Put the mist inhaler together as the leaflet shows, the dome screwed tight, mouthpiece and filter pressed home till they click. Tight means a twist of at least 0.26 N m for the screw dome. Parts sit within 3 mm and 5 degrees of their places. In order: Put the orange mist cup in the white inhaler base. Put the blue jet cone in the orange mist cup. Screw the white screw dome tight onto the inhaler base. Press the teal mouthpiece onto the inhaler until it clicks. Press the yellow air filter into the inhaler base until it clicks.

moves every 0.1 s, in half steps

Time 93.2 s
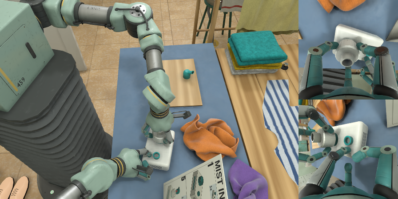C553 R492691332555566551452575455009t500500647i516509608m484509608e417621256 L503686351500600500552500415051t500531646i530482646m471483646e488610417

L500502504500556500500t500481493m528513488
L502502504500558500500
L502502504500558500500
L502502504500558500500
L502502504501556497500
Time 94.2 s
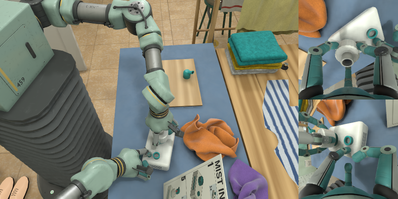C553 R492691332555566551452575455009t500500647i516509608m484509608e417621256 L503686351500600500473500404051t500531646i530482646m471483646e488606416

L502502504500558500500
L502502504499558498500
L502500504499556498500
L502502504500556500500m528512488
L504502503500558500500
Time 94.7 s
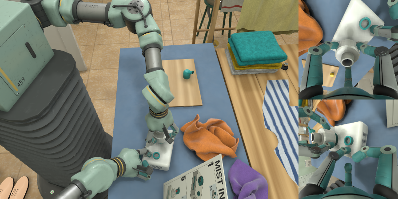C553 R492691333555566551452575455009t500500647i516509608m484509608e417621256 L503686351500600500432500427051t500531646i530482646m471483646e487605416

L504502503500558500500
L504500503499558498500
Rt500507495 L504500503499558498500
L504502503499558498500
L504502503500558500500
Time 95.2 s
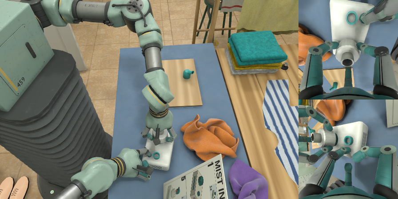C553 R492691333555566551452575455010t500500646i516509608m484509608e417621256 L503686351500600500407500463051t500532646i530483646m471483646e487603416

Rt500508496 L503500501502558499500
L503500501502558499500
L503502501499558498500
L503502501499556498500
L501500502500556500500
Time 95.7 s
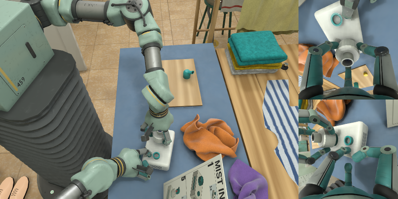C553 R492691333555566551452575455009t500500647i516509608m484509608e417621256 L503686351500600500400500505051t500532646i530483646m471483646e487602415

L503500501500558500500
L503500501500558500500
L501502502499558498500
L501500502499558498500
L501500502500558500500
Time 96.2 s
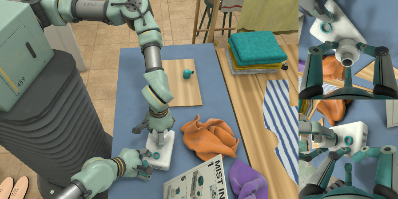C553 R492691333555566551452575455009t500500646i516509608m484509608e417621256 L503686351501600500410501543051t500532646i530483646m471483646e487601415

L503500501500548500500
hold
Rt500508496
hold
hold
L499498503
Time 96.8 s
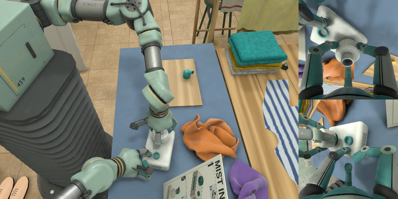C553 R492691333555566551452575455009t500500647i516509608m484509608e417621256 L503686352500600500421500561051t500532646i530483646m471483646e487600415

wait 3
Lt500488496i483509494m518507494
L500500500t500498499i497502499m503501499
Lt500501500i501500500m499500500
Lt500502500i502499500m498499500
Lt500503500i502498500m497498500
Rt500507496 Lt500507500i505496500m495496500
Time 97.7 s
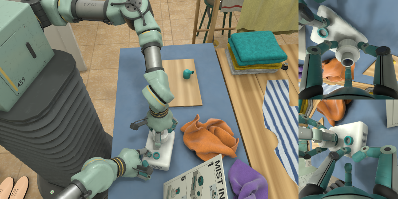C553 R492691333555566551452575455010t500500647i516509608m484509608e416621256 L503686351501600500421500561058t500536646i533481646m468482646e487600415

Lt500509500m494496500
Lt500506500m496498500
hold
hold
L498498501500492500500
L498498501500468500500
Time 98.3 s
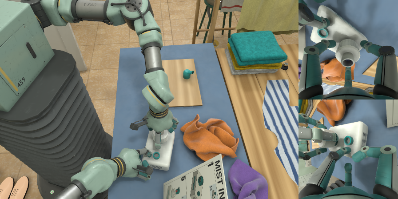C553 R492691333555566551452575455009t500500647i516509608m484509608e416621256 L503686351501600500420500560069t500543646i537479646m464479646e487600415

L498498501500438500500
L498498501500406500500
L501498502500384500500
L501498502498374501500
L501498502497370499500
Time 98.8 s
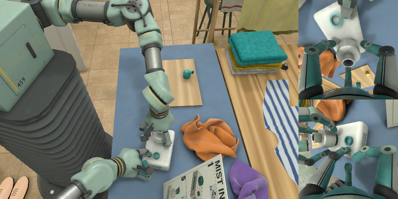C553 R492691333555566551452575455009t500500647i516509608m484509608e416621256 L503686351500600500400500496069t500543646i537479646m464479646e487602415

L498498501499368498500
L498498501500368500500
L498498501500368500500
Rt500506496 L501498502499368498500
L501498502499368498500
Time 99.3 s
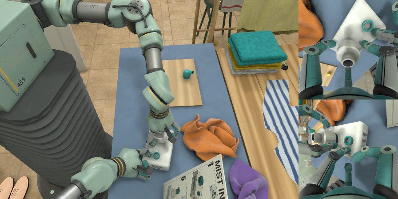C553 R492691333555566551452575455009t500500647i516509608m484509608e416621256 L503686351500600500442500419069t500543646i537479646m464479646e487604416

L501498502499370498500
L499498503498370501500
Rt500507497 L499498503498368501500
L499498503500368500500
L499498503500368500500e500526500
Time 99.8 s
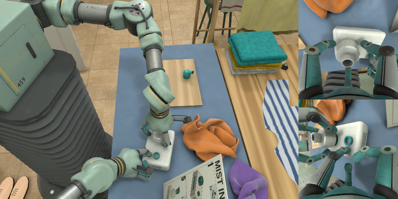C553 R492691332555566551452575455009t500500647i516509608m484509608e416621256 L503686351500600500546500411069t500543646i537479646m464479646e488607417

L499498503500370500500
Rt500507496 L500498504500368500500
L500498504499368498500
L500498504499378498500
L499498503500402500500
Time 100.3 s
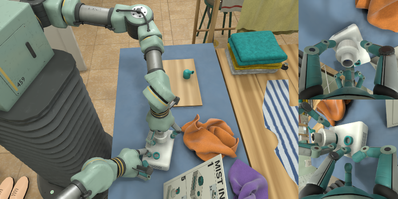C553 R492691332555566551452575455009t500500647i516509608m484509608e416621256 L504686351501600500600499490069t500543646i537479646m464479646e488612418

L499498503500432500500
L498498501500462500500
L498498501
hold
Lt500496501i496502501m504502501
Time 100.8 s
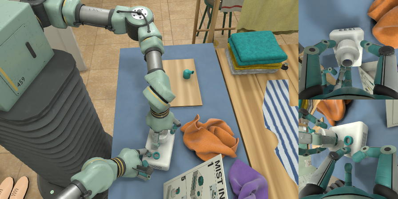C553 R492691332555566551452575455009t500500647i516509608m484509608e416621256 L504686351500600500598500522069t500543646i537479646m464479646e488614419

hold
Lt500495500i496502500m504502500
Lt500494500i495503500m505503500
Lt500494500i495503500m505503500
Lt500495500
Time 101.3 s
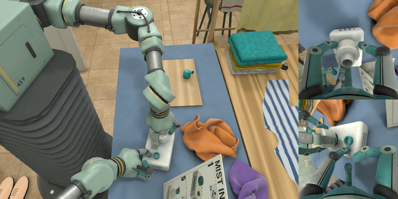C553 R492691332555566551452575455009t500500647i516509608m484509608e416621256 L504686351500600500598500521056t500535647i532482647m469482647e488614419

Lt500495500i500500499m500500499
Lt500497499i495503499m505503499
Lt500488496i483510494m517510494
Lt500479492i472516488m528516488
Lt500476490i468518485m531518484
Li469517485
hold
Li469516485
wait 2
L499498503500504500500
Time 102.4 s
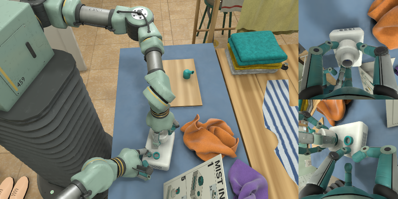C553 R492691333555566551452575455009t500500647i516509608m484509608e416621256 L504686351500600500598500521051t500531646i530483646m470483646e488614419

L499498503500516500500
L499500503500528500500
L499502503500536500500
L499504503500542500500m531515485
L499504503500544500500
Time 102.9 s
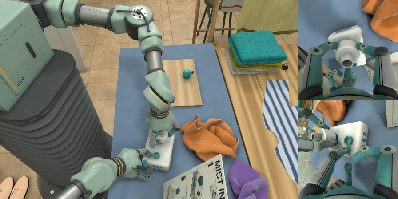C553 R492691332555566551452575455009t500500647i516509608m484509608e416621256 L504687351500600500600500498050t500531646i530482646m470484646e488613418

L499504503500546500500
L499502503500546500500
L499502503500546500500
L499502503500546500500
L499502503500546500500
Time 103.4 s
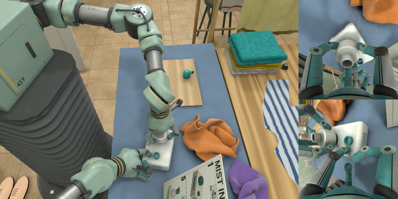C553 R492691332555566551452575455009t500500647i516509608m484509608e416621256 L504687351500600500593500464050t500531646i530482646m470483646e488611418

L499502503500546500500
L499502503500546500500
L499502503500546500500m532515485
L499502503500546500500
L499502503500546500500
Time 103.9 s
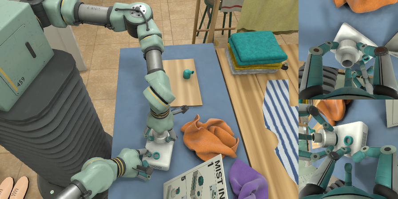C553 R492691332555566551452575455009t500500647i516509608m484509608e416621256 L504687351500600500577500437050t500531646i530482646m470483646e488610417

L499502503500546500500
L499502503500546500500
L499502503500546500500
L499502503500546500500
L500502504500546500500
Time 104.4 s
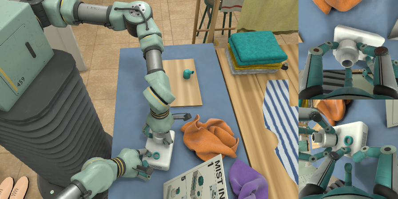C553 R492691332555566551452575455009t500500647i516509608m484509608e416621256 L503687351500600500548500412050t500531646i529482646m470483646e488608417

L500502504500546500500
L500502504500542500500m533514485
L500502504500532500500
L500502504500522500500
L500502504500518500500
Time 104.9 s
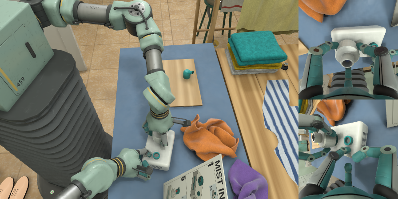C553 R492691332555566551452575455009t500500647i516509608m484509608e416621256 L503687351500600500524500403050t500531646i530482646m470483646e488607416

L500504504500516500500
L500504504500516500500
L500502504500518500500
L500502504500528500500
L500502504500534500500
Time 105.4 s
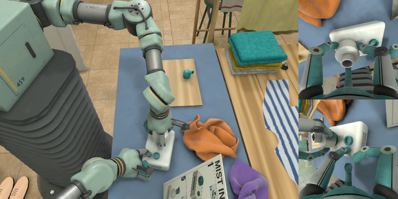C553 R492691332555566551452575455009t500500647i516509608m484509608e417621256 L503687350500600500508500400050t500531646i530482646m470483646e487607416

L500502504500530500500
L500502504499524498500
L499498503500496500500m534512484
hold
hold
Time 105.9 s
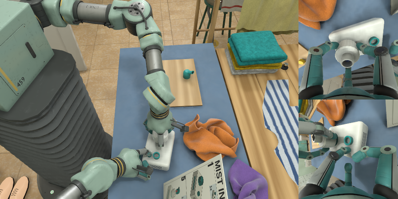C553 R492691332555566551452575455009t500500647i516509608m484509608e416621256 L503687350500600500502500400050t500531646i530482646m470483646e487606416

hold
hold
L499498503500504500500
L499498503500508500500
L499498503500510500500
L499498503500512500500
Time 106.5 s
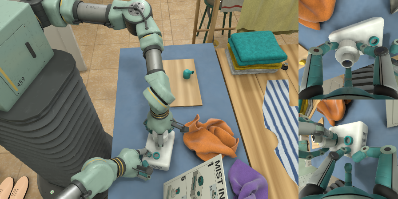C553 R492691332555566551452575455009t500500647i516509608m484509608e416621256 L503687350500600500500500400050t500531646i529482646m470483646e487606416

L499498503500512500500
L499498503500512500500
L499498503500510500500i472519485m535511484
hold
hold
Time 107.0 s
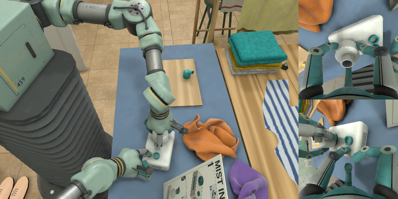C553 R492691332555566551452575455009t500500647i516509608m484509608e416621256 L503687350500600501493500400051t500531646i528481646m468484647e487606416

hold
Lt500489496i485511494m518507494
Lt500499500i499500500m501500500
Lt500501500i501499500m499499500
Lt500502500i502499500m499498500
Lt500503500i503499500m498498500
Lt500509500i507497500m495495500
Lt500510500i508497500m495495500
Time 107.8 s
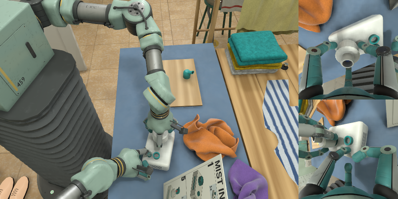C553 R492691332555566551452575455009t500500647i516509608m484509608e416621256 L503687350500600501492501400060t500536646i532479646m465482647e487606416

Li506499500m497497500
hold
hold
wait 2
L497480504
L497458504
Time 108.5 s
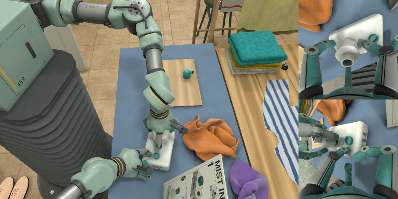C553 R492691332555566551452575455009t500500647i516509608m484509608e416621256 L503686351500600501492501400071t500544646i538478646m462479647e487605416

L499430507497502499500
L503416514498504501500
L511418537500504500500
L521432559500504500500
L527452579
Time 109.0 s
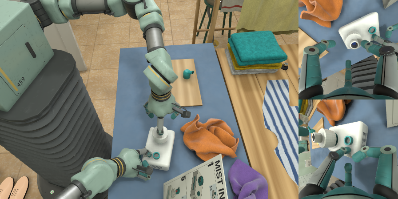C553 R492691332555566551452575455009t500500647i516509608m484509608e416621256 L506670357500600500490500401071t500544646i538478646m462479647e488595422

L532470587500504500500t500496500i497502500m504502500
L535482593i496503500m505502500
L535490593500504500500t500496500m505502500
L536494594t500496500i496503500m504502500
L534500595500504500500t500498500m503502499
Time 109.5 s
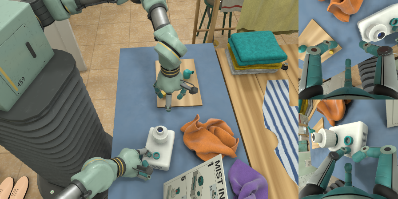C553 R492691333555566551452575455009t500500647i516509608m484509608e416621256 L513667377500600499487499401060t500538646i533481646m467481647e488591440

L534500595t500491498i488507497m512507496
L534500595500504500500t500498500i496502499m504502499
L536502594t500491498i489506497m511506497
L535506593t500502501i504497502m495497502
L533508594500504500500t500503501
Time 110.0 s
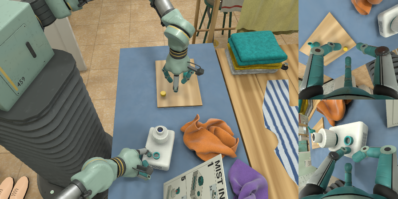C553 R492691333555566551452575455009t500500647i516509608m484509608e416621256 L521668398500600499485499401046t500532645i526485645m474485645e486591456

L532508592
L533508594502504499500
L535510593
L535514593500504500500
L534518591
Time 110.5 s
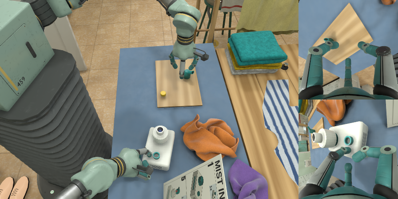C553 R492691333555566551452575455009t500500647i516509608m484509608e416621256 L529670419500600499482499402055t500536646i531482647m469482647e482593468

L531524590500504500500
L532530587
L529542582502504499500
L526554572
Rt500506497 L518570554
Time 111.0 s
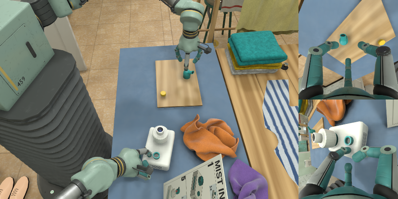C553 R492691333555566551452575454010t500500647i516509608m484509608e416621256 L536680437500600500479500402055t500536646i531482647m469482647e480599475

L512582534500504500500
L507584517
L503578505
L499562498501502497500
L499546498
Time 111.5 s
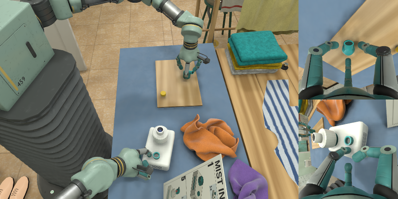C553 R492691333555566551452575454010t500500647i516509608m484509608e416621256 L537697440500600500478500403055t500536646i531482647m469482647e481609474

Rt500505497 L497526499
R496510500
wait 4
L499498498
L498498496
hold
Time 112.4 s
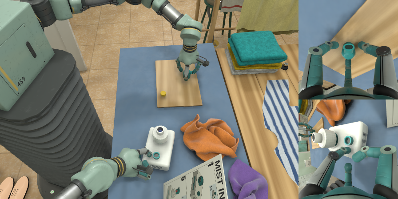C553 R492691333555566551452575454009t500500646i516509608m484509608e416621256 L537699440501600500477500403055t500536646i531482647m469482647e481611473

hold
hold
Lt500496500i496503500m503502500
Li495503500m504503500
Lt500495500
Lt500496500i495503500m504502500
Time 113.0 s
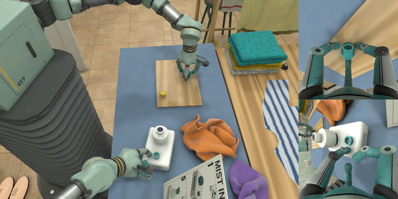C553 R492691333555566551452575454009t500500646i516509608m484509608e416621256 L537699440501600500477500403048t500533646i527484647m472484647e481611473

Lt500496500i495503500m504502500
Lt500496500i495503500m504502500
Lt500496500i495503500m504502500
Lt500496500i495503500m504502500
Lt500496500i495503500m504502500
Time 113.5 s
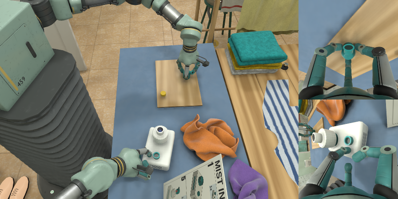C553 R492691333555566551452575454009t500500646i516509608m484509608e416621256 L537699440501600500477500403034t500526646i521488647m477487647e481611473

Lt500496500i499500499m500500499
Lt500497499i494503497m505503498
Rt500506498 Lt500489495i483509491m516509492
Lt500482491i474515485m526515486
Lt500480490i473516483m528515484
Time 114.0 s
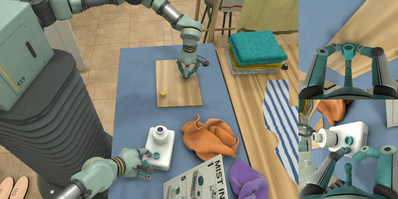C553 R492691333555566551452575454010t500501647i516509608m484509608e416621256 L537699440501600500477500403030t500523646i518489646m478488646e481611473

Rt500505497
hold
hold
L497486499500492500500
L497474499500482500500
L498460501500470500500
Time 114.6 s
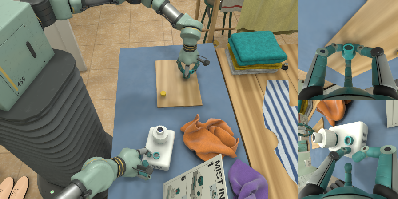C553 R492691333555566551452575454010t500500647i516509608m484509608e416621256 L537698440501600500482500402029t500523646i518490646m479488646e481610473

Rt500504497 L496450502498462501500
L498444501498456501500
L497444499500454500500
L497444495501454502500
Rt500505498 L494444494501454502500
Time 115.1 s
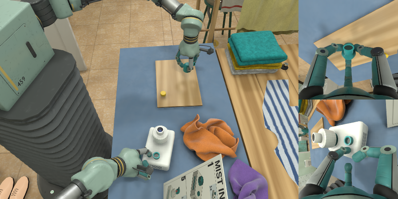C553 R492691333555566551452575454010t500500646i516509608m484509608e416621256 L537688440500600499510499401029t500523646i518490646m479488646e480604476

L494444489500454500500
R496510500 L491448484500454500500
L489452476500454500500
L486456471501454502500
L485460465501454502500
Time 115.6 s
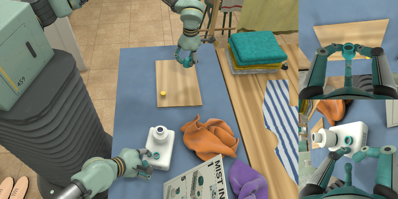C553 R492691333555566551452575454010t500500647i516509608m484509608e416621256 L535676436500600499547499412029t500523646i518490646m479488646e480599476

L482464459500454500500
L482470455500454500500
Rt500506498 L480476454500454500500
L481478453500454500500
L481480453500454500500
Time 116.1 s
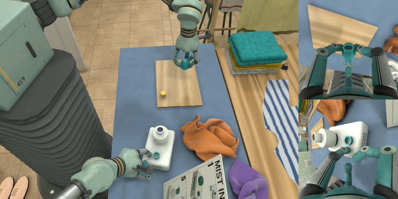C553 R492691332555566551452575454010t500500647i516509608m484509608e416621256 L532670426500600500575500434029t500523646i518490646m479488646e481596474

Rt500505497 L480482454500454500500
L479486452501454502500
L478486451500454500500
L479488450500454500500
L478488451500454500500
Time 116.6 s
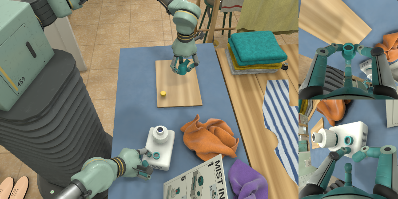C553 R492691333555566551452575454009t500500647i516509608m484509608e416621256 L528667416500600500593500464029t500523646i518490646m479488646e482595469

L479488450498454501500e513496466
L478488451498454501500i474514484m527514484
L478490451500454500500
Rt500505497 L479492452500454500500
L478492451500454500500
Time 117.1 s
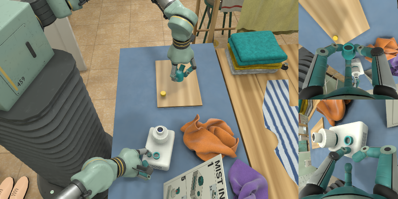C553 R492691332555566551452575454009t500500647i516509608m484509608e416621256 L523665405500600500600500499029t500523646i518490646m479488646e484594463

L479492450500454500500
L479490450500454500500
L481492449500454500500
L479492450498454501500
L479494450498454501500
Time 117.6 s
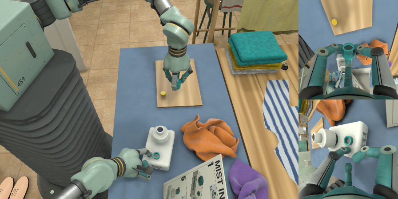C553 R492691332555566551452575454010t500500647i516509608m484509608e416621256 L519664395500600500595500530029t500523646i518490646m479488646e486595456

L480496451500454500500
L479494450500454500500
L479494450500454500500
L479494450500452500500
L479494450500452500500
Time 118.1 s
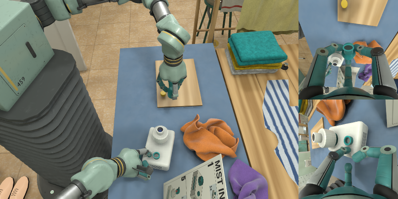C553 R492691332555566551452575455010t500500647i516509608m484509608e416621256 L515663383500600500579500562029t500523646i518490646m479488646e488596448

L480496451500454500500
L479496452498454501500
Rt500506497 L479496452498454501500
L479496452500454500500
L478494451500454500500
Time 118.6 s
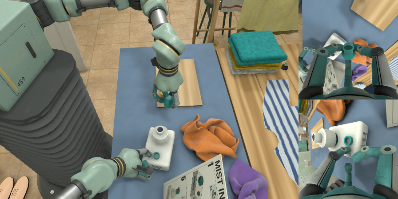C553 R492691332555566551452575455010t500500647i516509608m484509608e416621256 L511662372500600499552501586029t500523646i518490646m479488646e489597439

L478496451500454500500
L478498451500454500500m528513484
L478498451500454500500
L480500451500454500500
L481502453500454500500
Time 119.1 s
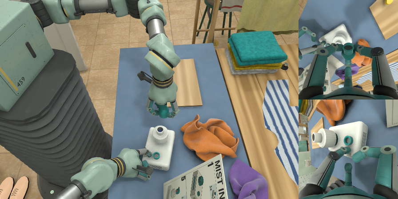C553 R492691332555566551452575455010t500500647i516509608m484509608e416621256 L506662360500600500515500599029t500523646i518490646m479487646e489599428

L480508454498454501500
L481514456498456501500
Rt500507496 L485524469500458500500
L489528481500462500500
L496528493500470500500
